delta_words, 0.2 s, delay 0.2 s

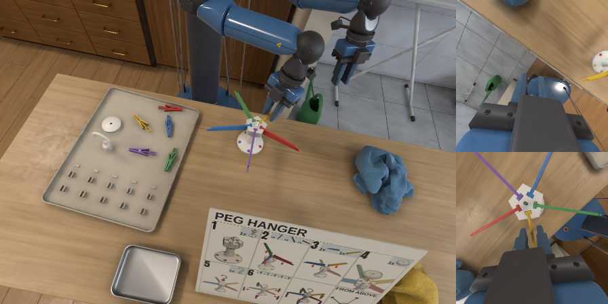R 186 619 447, -18 97 -17, -68 0 73, 22. L 403 564 550, 6 97 -24, -97 0 -24, 24. Camera 1556, 8 89 45, 100 -9 0

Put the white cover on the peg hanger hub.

R left 39 up 38 near 1 tipaway 1 ccw 1 tipright 1 open 13
